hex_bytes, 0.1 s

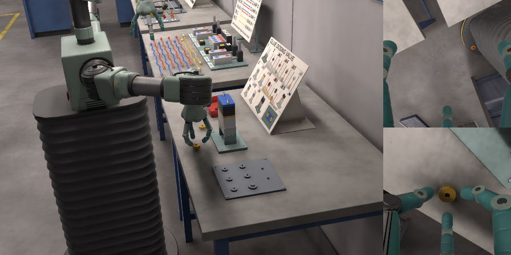R -45 824 1518, 0 100 0, 36 0 -93, 44, tips 0 -30 147, 26 15 146, -26 15 146. L -233 540 2026, 0 100 0, 25 0 -97, 142, tips 0 82 147, 71 -41 147, -71 -41 147. Base. Camera 864, -3 45 89, 100 7 0

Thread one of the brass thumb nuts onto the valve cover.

802802839800800800B03800800800800800800800800800800800800800800800000800800800800800800800800800800800800
